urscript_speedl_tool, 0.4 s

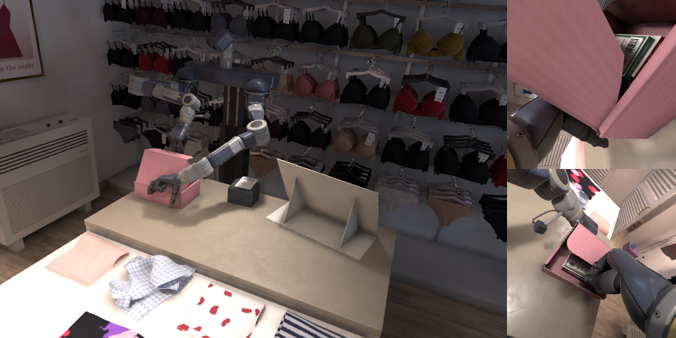R -286 635 1524, 2 100 4, -41 5 -91, 0, tips 14 53 121, 22 48 124, 4 48 123, -10 43 56, -22 42 51. L -338 763 1318, -43 85 -32, 83 22 -51, 96, tips 15 12 123, 24 -106 124, 7 -106 125, -10 -40 66, -21 -39 60. Base. Camera 820, 3 41 91, 100 -7 0

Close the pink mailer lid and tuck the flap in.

speedl(in_tool([-0.003, -0.002, 0.039, -0.15, -0.01, 0.00]), a=5) # right
rq_move(255) # right
set_thumb([0.000, 0.000, 0.000]) # right
set_index([0.000, 0.000, 0.000]) # right
set_middle([0.000, 0.000, 0.000]) # right
set_ring([0.000, 0.000, 0.000]) # right
set_little([0.000, 0.000, 0.000]) # right
speedl(in_tool([0.000, 0.000, 0.000, 0.00, 0.00, 0.00]), a=5) # left
rq_move(0) # left
set_thumb([0.003, -0.008, -0.001]) # left
set_index([0.000, 0.000, 0.000]) # left
set_middle([0.000, 0.000, 0.000]) # left
set_ring([0.000, 0.000, 0.000]) # left
set_little([0.000, 0.000, 0.000]) # left
set_base([0.000, 0.000, 0.000])
